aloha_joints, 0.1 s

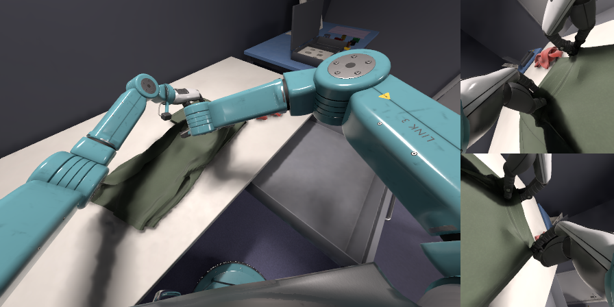R joints 106 4 -111 85 -135 95 -84, 612 -68 873, 18 -39 -90, 94 -22 28, 0, tips 11 51 120, 23 53 125, 5 55 125. L joints 74 11 -41 54 71 -56 -42, 711 44 870, 23 -21 -95, -48 83 -30, 0, tips 19 -44 123, 22 -59 126, 4 -52 123. Torso joints 214. Base. Head -8 52. Camera 184 -11 1259, 61 -8 -79, -14 -99 0
[1.287, 0.191, -0.715, 0.949, 1.232, -0.971, -0.734, 0.00, 0.019, -0.044, 0.123, 0.022, -0.059, 0.126, 0.004, -0.052, 0.123, 1.852, 0.068, -1.945, 1.490, -2.360, 1.665, -1.462, 0.00, 0.011, 0.051, 0.120, 0.023, 0.053, 0.125, 0.005, 0.055, 0.125, 0.214, 0.000, 0.000, 0.000, -0.138, 0.909]

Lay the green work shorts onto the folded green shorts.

[1.286, 0.195, -0.714, 0.956, 1.233, -0.972, -0.731, 0.00, 0.019, -0.066, 0.111, 0.020, -0.039, 0.117, 0.005, -0.048, 0.121, 1.853, 0.065, -1.944, 1.492, -2.358, 1.669, -1.462, 0.00, 0.018, 0.066, 0.112, 0.019, 0.036, 0.117, 0.005, 0.045, 0.120, 0.214, 0.029, -0.028, -0.002, -0.138, 0.909]
